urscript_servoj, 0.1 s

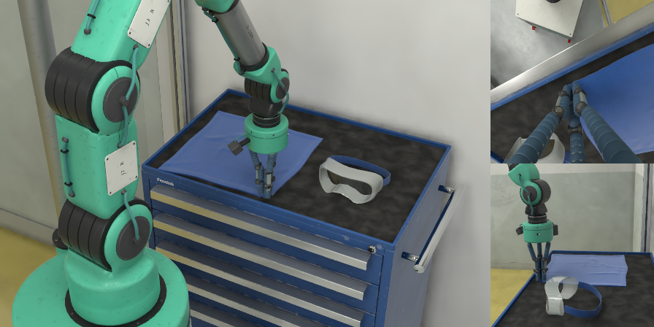R joints -36 3 31 115 0 31 -25, 436 298 976, 0 0 -100, -87 49 0, 7. Torso joints 154. Camera -38 -1116 2082, 24 79 -57, 96 -29 -1
servoj([-0.6340, 0.0449, 0.5334, 2.0154, -0.0017, 0.5479, -0.4289])
rq_move(242)
set_torso([0.154])

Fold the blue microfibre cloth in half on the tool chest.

servoj([-0.6414, 0.0441, 0.5262, 2.0093, -0.0014, 0.5616, -0.4217])
rq_move(246)
